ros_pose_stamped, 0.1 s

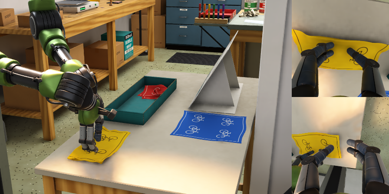R 489 -139 87, -1 21 -98, 4 -98 -21, 32, tips 0 -25 145, 12 24 146, -12 24 147. L 410 1 24, 0 -1 -100, -4 100 -1, 32, tips 0 25 145, 12 -24 147, -12 -24 147. Base. Camera 1006 -1127 621, -32 89 -34, 94 33 -1
right_pose: {position: {x: 0.4889, y: -0.1388, z: 0.0865}, orientation: {x: -0.994, y: -0.021, z: 0.004, w: 0.103}}
right_gripper: {position: 0.0321}
right_thumb: {thumb_x: 0.0000, thumb_y: -0.0250, thumb_z: 0.1452}
right_index: {index_x: 0.0115, index_y: 0.0243, index_z: 0.1464}
right_middle: {middle_x: -0.0115, middle_y: 0.0240, middle_z: 0.1468}
left_pose: {position: {x: 0.4104, y: 0.0011, z: 0.0243}, orientation: {x: 0.022, y: -1.000, z: 0.005, w: 0.000}}
left_gripper: {position: 0.0320}
left_thumb: {thumb_x: 0.0000, thumb_y: 0.0252, thumb_z: 0.1454}
left_index: {index_x: 0.0115, index_y: -0.0238, index_z: 0.1467}
left_middle: {middle_x: -0.0115, middle_y: -0.0240, middle_z: 0.1465}
base: {forward: 0.0000, left: 0.0000, turn_left: 0.000}

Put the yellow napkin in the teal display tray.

right_gripper: {position: 0.0327}
right_thumb: {thumb_x: 0.0000, thumb_y: -0.0258, thumb_z: 0.1453}
right_index: {index_x: 0.0115, index_y: 0.0244, index_z: 0.1464}
right_middle: {middle_x: -0.0115, middle_y: 0.0241, middle_z: 0.1468}
left_pose: {position: {x: 0.4107, y: 0.0014, z: 0.0165}, orientation: {x: 0.022, y: -1.000, z: 0.006, w: 0.000}}
left_gripper: {position: 0.0322}
left_thumb: {thumb_x: 0.0000, thumb_y: 0.0253, thumb_z: 0.1454}
left_index: {index_x: 0.0115, index_y: -0.0240, index_z: 0.1468}
left_middle: {middle_x: -0.0115, middle_y: -0.0244, middle_z: 0.1470}
base: {forward: 0.0000, left: -0.0001, turn_left: 0.000}
